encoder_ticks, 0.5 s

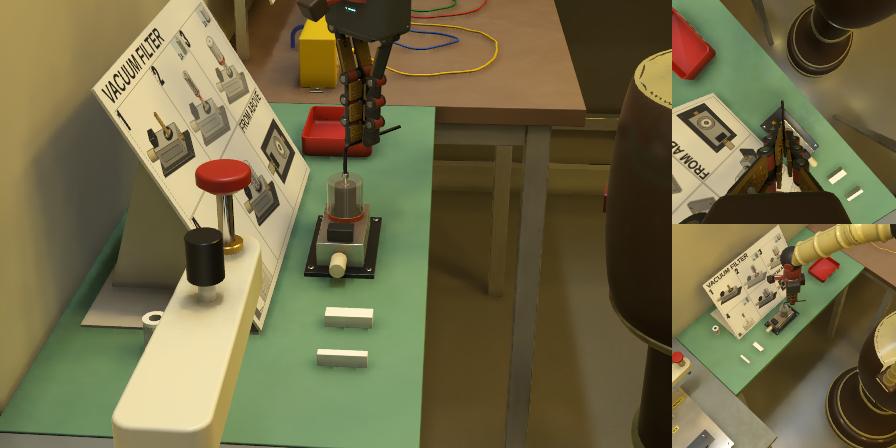R joints -35 3 42 92 -3 43 154, 458 293 136, 2 -3 -100, -90 44 -3, 3. Torso joints 255. Camera 76 1458 616, 31 -84 -44, -94 -33 -1
1644,2086,2521,3093,2014,2539,3800,3,255

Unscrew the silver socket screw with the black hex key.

1647,2090,2522,3091,2013,2535,3737,0,255
